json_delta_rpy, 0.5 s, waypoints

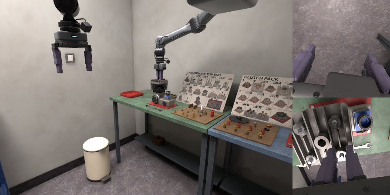R 554 -294 226, 0 0 -100, -100 2 0, 20. L 325 458 361, 0 0 -100, 0 -100 0, 94. Base. Camera -265 686 403, 68 -68 -25, -71 -70 -1

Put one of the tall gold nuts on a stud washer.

{"right": {"position": {"x": -33.3, "y": 11.9, "z": 19.2}, "rotation": {"roll": 0.0, "pitch": 0.0, "yaw": 2.5}, "grip": 0.27}, "left": {"position": {"x": 0.0, "y": -0.1, "z": 0.0}}}
